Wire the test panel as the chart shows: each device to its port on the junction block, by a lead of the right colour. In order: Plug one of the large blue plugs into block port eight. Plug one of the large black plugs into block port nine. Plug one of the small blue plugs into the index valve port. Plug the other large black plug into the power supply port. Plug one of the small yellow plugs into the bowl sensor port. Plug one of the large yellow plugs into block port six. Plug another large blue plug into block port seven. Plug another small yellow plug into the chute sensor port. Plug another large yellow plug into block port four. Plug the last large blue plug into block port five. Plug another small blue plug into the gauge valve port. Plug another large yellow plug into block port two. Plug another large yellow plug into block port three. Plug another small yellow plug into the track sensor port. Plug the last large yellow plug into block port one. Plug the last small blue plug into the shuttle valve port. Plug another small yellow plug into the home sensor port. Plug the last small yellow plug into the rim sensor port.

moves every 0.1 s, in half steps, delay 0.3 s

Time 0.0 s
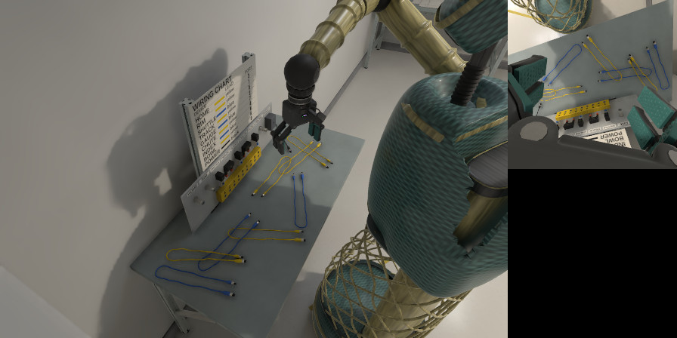C544 R524649431500600500410500456112e595574528

hold
R500504500
R500512500e500512500
R500524500e500526500
R500536500e500538500
R500546500e498542500
R500550500e498544500
R500548500e498544500
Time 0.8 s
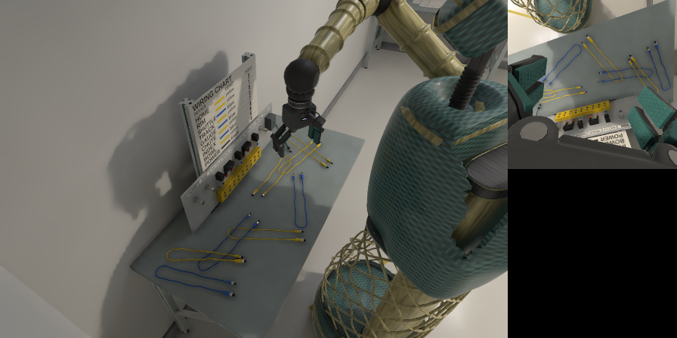C544 R524653431500600500410500456112e595577528

R500544500e500542500
R502540500e500540500
R502538500e500540500
R500540500e500540500
R500538500e500540500
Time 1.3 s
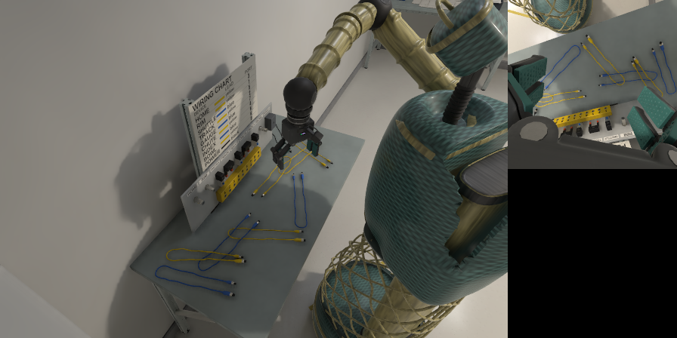C544 R524666431500600500410500456112e595588528

R500538500e500540500
R500540500e500540500
R500540500e500540498
R500540498e500540498
R500540498e500540500
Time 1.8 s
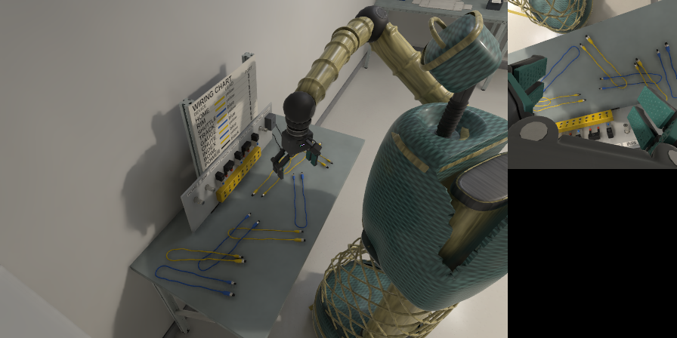C544 R524676431500600500410500456112e595599528

R500538500e500540500
R500538500e502540500
R500534500e504540499
R500522500e504532499
R500510500
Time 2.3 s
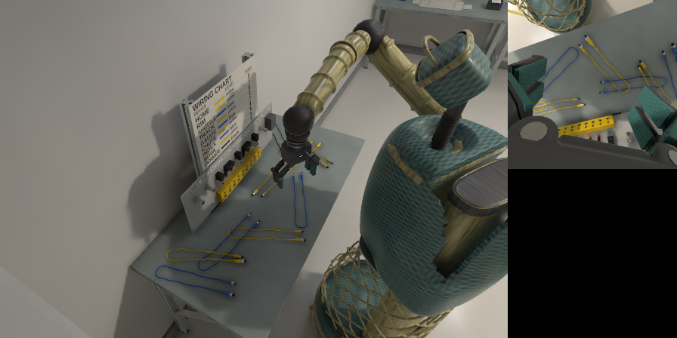C544 R524687431500600500410500456112e595610528

R500502500
hold
hold
hold
hold
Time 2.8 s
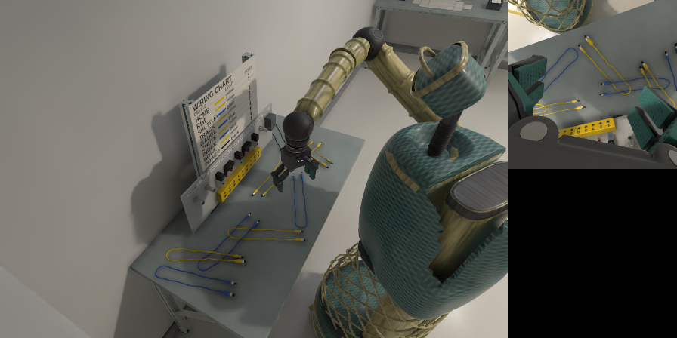C544 R524691431500600500410500456112e595616528

B500500506
B500500517
B500500530
R499500496 B500500542
B500500553
B500500562
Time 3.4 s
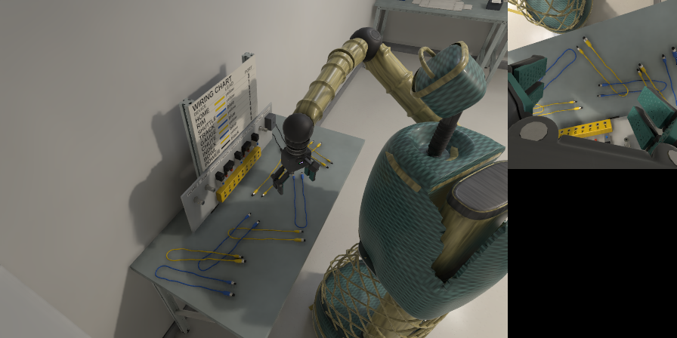C544 R524691428500600500412500453112e593616527

B500500569
R500502498 B500500574
B500500577
B500500577
B500500575
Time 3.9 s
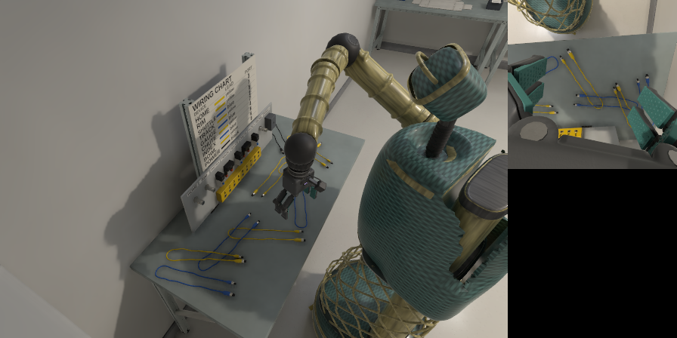C544 R524691403500600500424500435112e571616516

B500500570
B500500563
B500500555
B500500545
R500500502 B500500532
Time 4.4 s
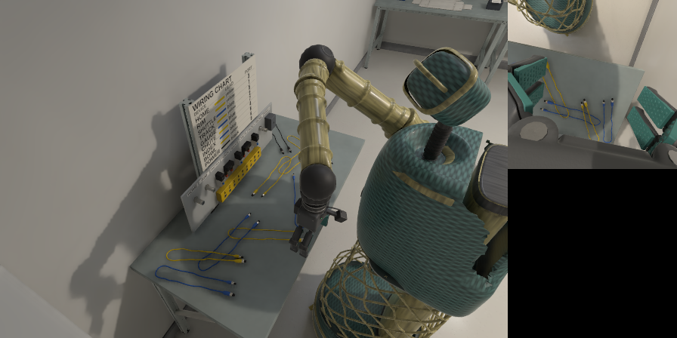C544 R531691374500600500445500417112e546616495

B500500519
hold
R498498502
hold
hold
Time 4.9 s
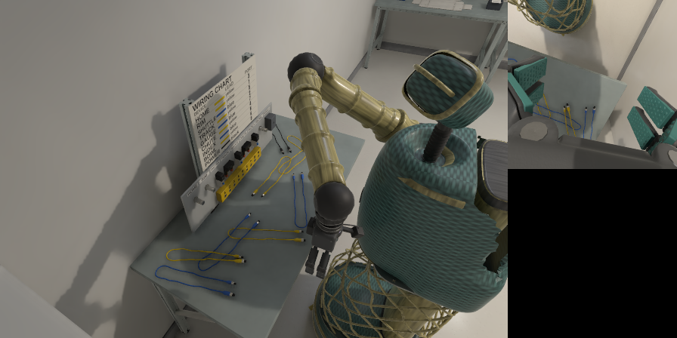C544 R537691361499600500456500410112e535616481

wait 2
R498500500
R494502501498504502500
R488504500497508505500
R482506501495510507500
R476506501494512509500
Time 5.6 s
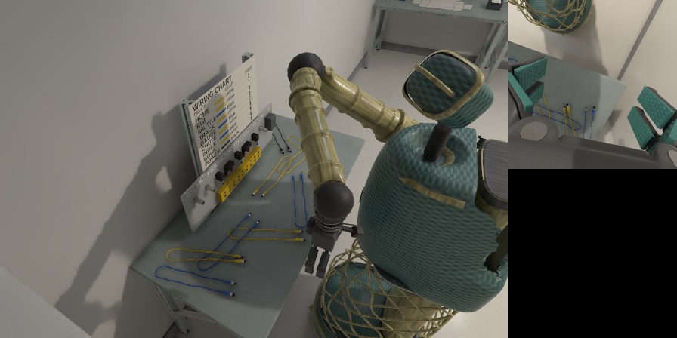C544 R537691362499600500456500410112e535616481

R470506502492516510500
R466508503490518512500
R460510504489520514500
R454508505487522515500
R448504506483524518500
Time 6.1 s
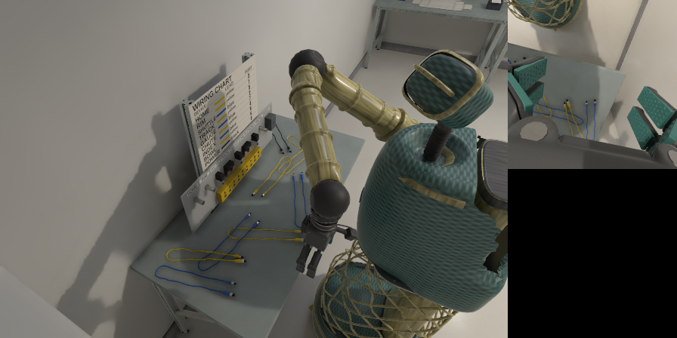C544 R531693362493600496447492416112e536614484

R445504509481524518500
R445502511479524518500e519480527
R441500513477526517500e524478528
R440496514475526517500e524478530
R440492518473524517500e525478534
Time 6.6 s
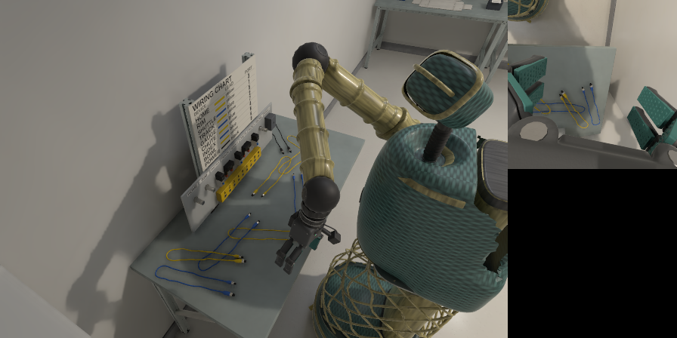C544 R519695363477596485433473431112e539611489

R443490521469524516500e527476535
R445488523466522515500e530476539
R450484526466518513500e534476538
R455482529465516511500e536476540
R463480532465514507500e536476540
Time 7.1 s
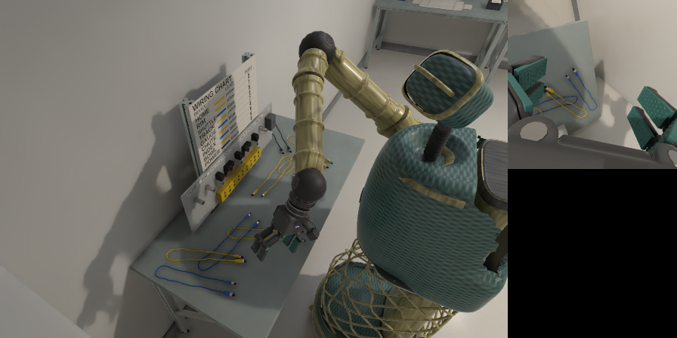C544 R503694367458586471426449457112e546605497

R472480534464512505500e539476541
R479480537464508501500e541476543
R488480541465502499500e546478546
R497476547469498498500e550478549
R506472554473496499500e555478552
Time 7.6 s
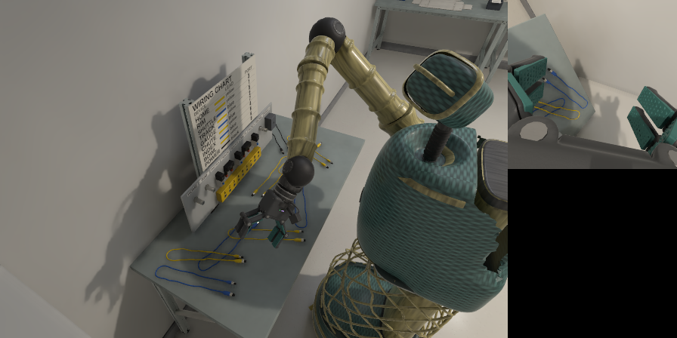C544 R491689375446570453426434487112e555599508

R515472556479492498500e557480552
R521476557485488497500e559482552
R528484560489486494500e559484550
R537490562491486494500e562484547
R546498567496486491500e562486547
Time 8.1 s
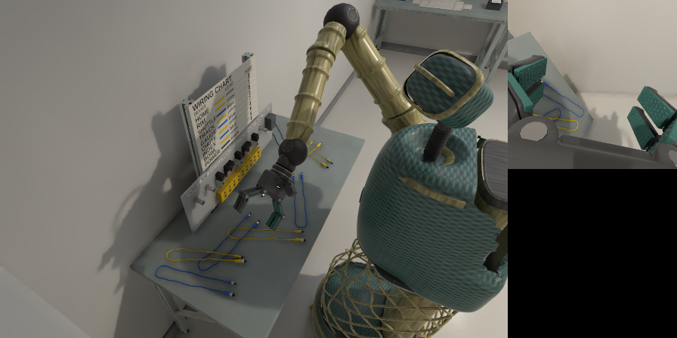C544 R491682388448556435425434503112e569593521

R557506574499484486500e571486549
R563512582503486483500e571490549
R560518580506488480500e565492542
R560526580512490479500e565494538
R563532584514490479500e564496536
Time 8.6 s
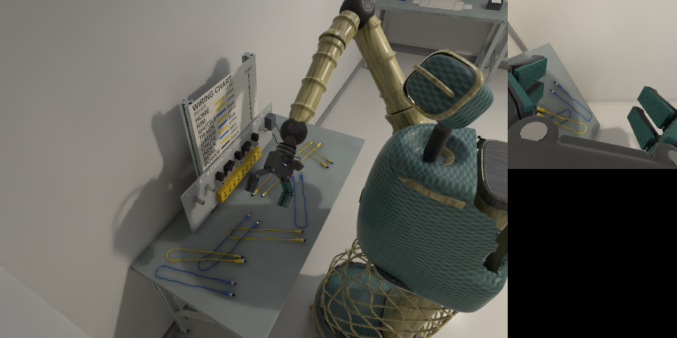C544 R502681405461555426420440498112e585590535

R564536587518492478500e564498534
R565536591520496478500e561500533
R563538592522498477500e561502533
R561540592524500479500e559504529
R557542595529504480500e556506526
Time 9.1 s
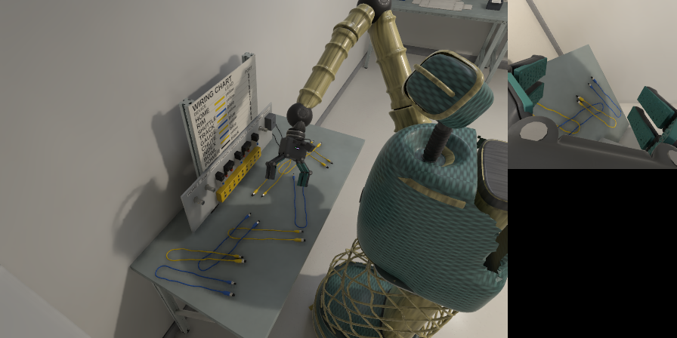C544 R519688428479567429411456485112e602590548

R555540595529506480500e554506524
R552536592529506482500e551506523
R548534590530508484500e547508521
R543532587530510486500e544508518
R541530584528510486500e542510516
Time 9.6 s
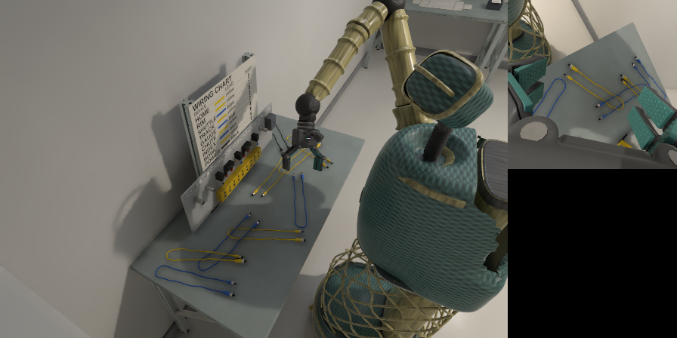C544 R535699454491583446405477481112e618593558

R538528580526510489500e540510515
R535524575527512491500e537508513
R530520570525512493500e533508512
R527518564524512495500e528510509
R524514559524512495500e526508509
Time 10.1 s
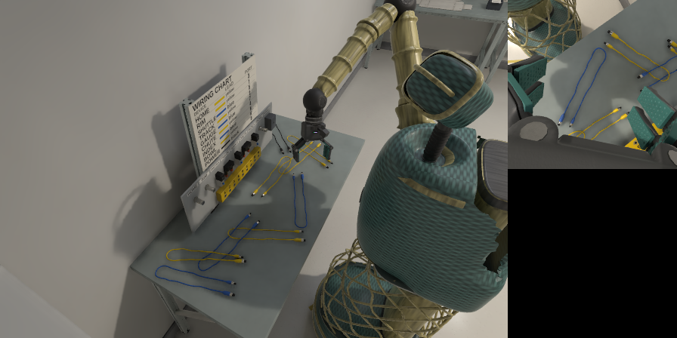C544 R547707478498595468401493486112e631598565

R520512551522510496500e520506508
R517510546518508497500e518506507
R514508540516508499500e517504505
R512506532514508499500e515504503
R511504524510506500500e511504502
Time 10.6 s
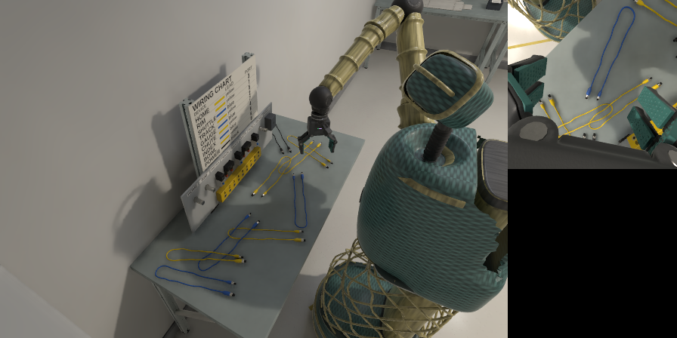C544 R554712496500599487400499497112e640601569

R508504519508504500500e509502502
R505504513506504499500e504500501
R502502508504502499500
hold
hold
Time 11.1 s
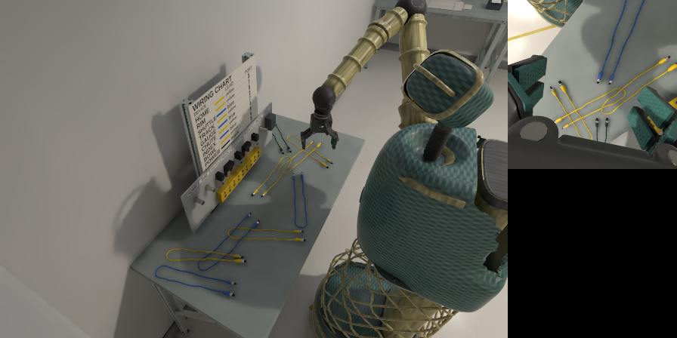C544 R558714505500600498400500504112e645603571

hold
hold
R493532503502500500486e472502501
R485568507502500500463e440504504
R476600511504500499500e409508501
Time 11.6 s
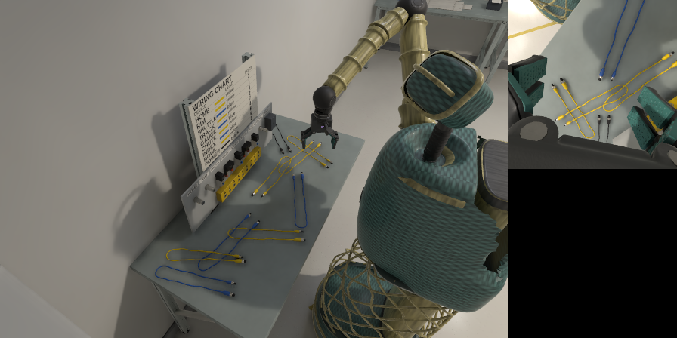C544 R558714506500600500400500505112e645603571

R470616514504502499460e390514499
R470624514504502501476e379524497
R472620514504500501481e381530497
R478598510e402530497
R483570505502500502500e430526497
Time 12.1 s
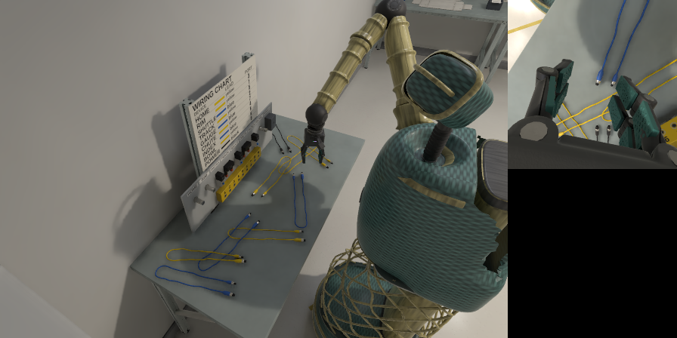C544 R552737509501600502400501505056e626605571

R490536502
hold
hold
hold
R494524501500498500486
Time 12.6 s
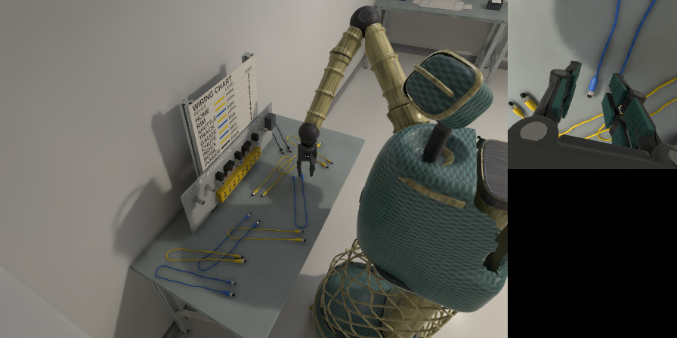C544 R548756511501600505400501505042e604612570

R491546504500498500481e458526504
R491550504e456530504
R494540503e468524504
R498528502e478518502
R500520500e486514503
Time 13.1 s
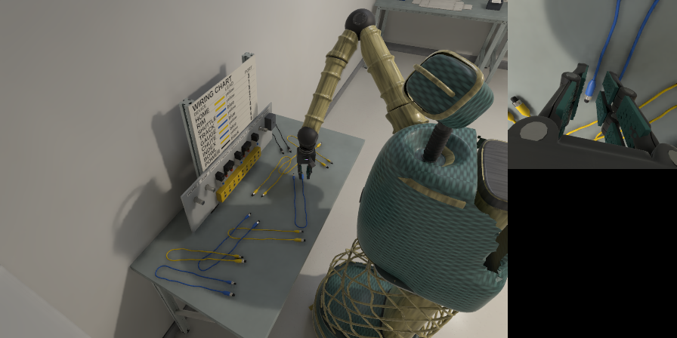C544 R546762511501600504400501504022e599615571

R500518500
R500518500
R500514500
R500512498
hold
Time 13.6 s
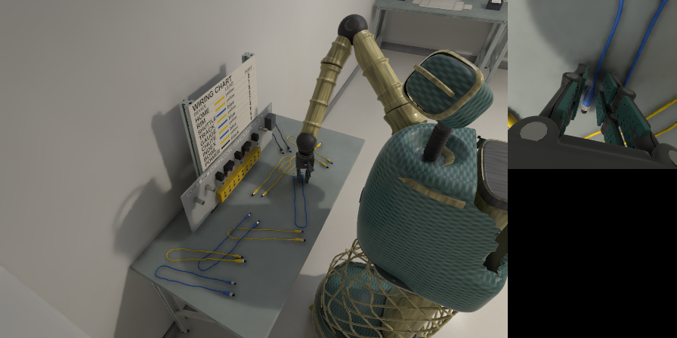C544 R546770512501600504400500504023e593620571

hold
R500504500500500500478
hold
hold
hold
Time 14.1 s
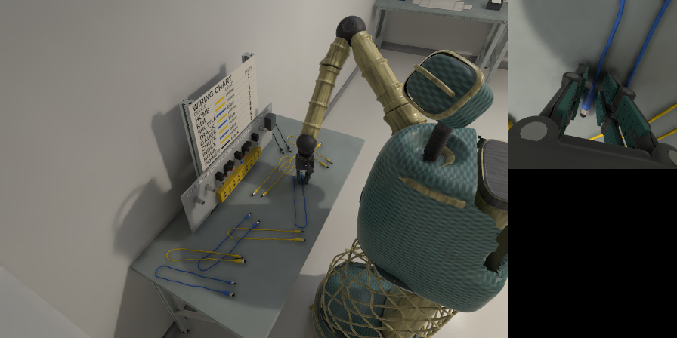C544 R546771512500600504400500504022e591621571

hold
hold
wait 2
R502470498500496500500
R503440493500488500500e544462494
R509434484500464500500e546460493
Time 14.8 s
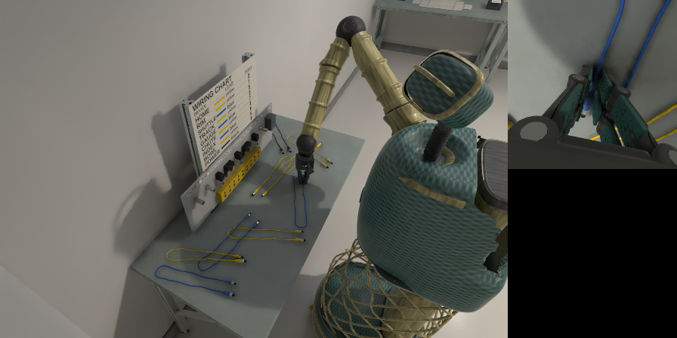C544 R546771512500600504400500504013e591621571

R516450477502442500500e531470492
R517470474502430500500e517482495
R513484475500426500500e507492497
R504490479500426500500e502496498
R489490488500428500500e502500500
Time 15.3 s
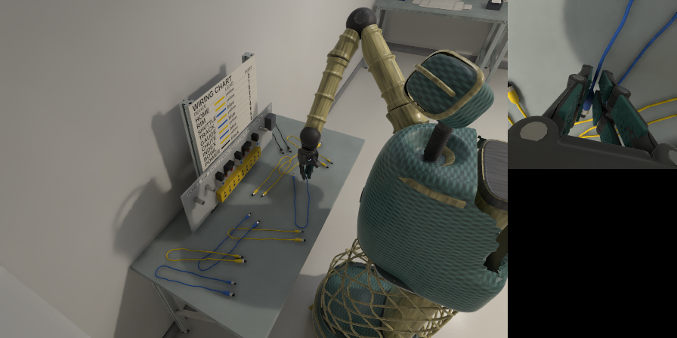C544 R548759508498600505404500473013e599613570

R457490508500434500500e501506506
R425490531500444500500e498514511
R401492548500464500500e490520512
R391494558500484500500e482524512
R389494560e475526509
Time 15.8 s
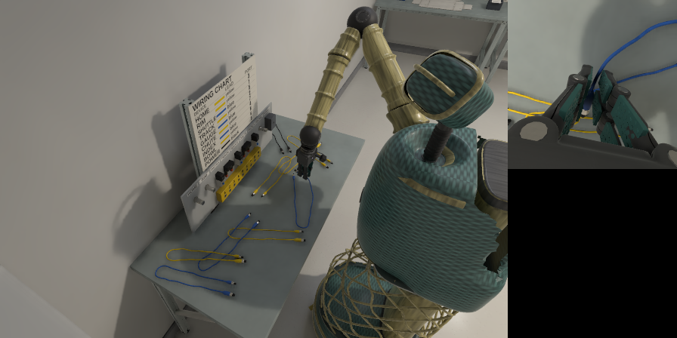C544 R543756506496600504440500420013e600613570

R391498560e471528508
R404508553500500502500e466530505
R421518546e466530503
R438518537e470526502
R454512525e478518500
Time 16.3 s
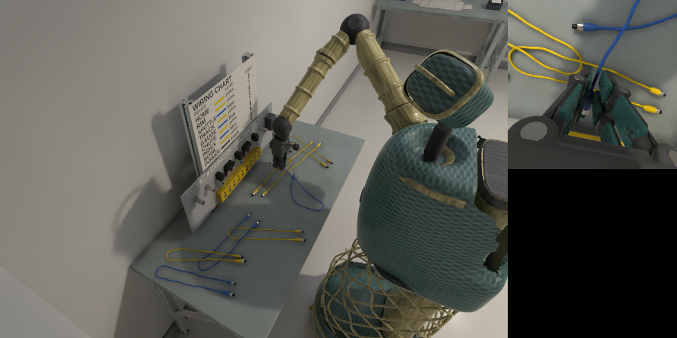C544 R515755522497600502450500413013e595620573

R474506513
hold
hold
hold
hold
